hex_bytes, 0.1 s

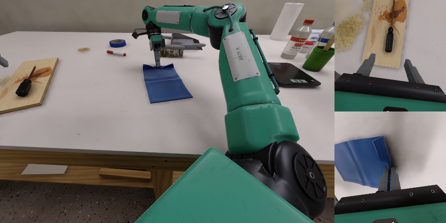R -46 283 658, 11 90 -42, -21 43 88, 4. L -502 153 356, -22 85 48, 91 0 41, 70. Camera 306, 0 68 74, 100 0 0

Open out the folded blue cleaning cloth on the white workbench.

8017F77FA800800800BA58008008008008008005C6
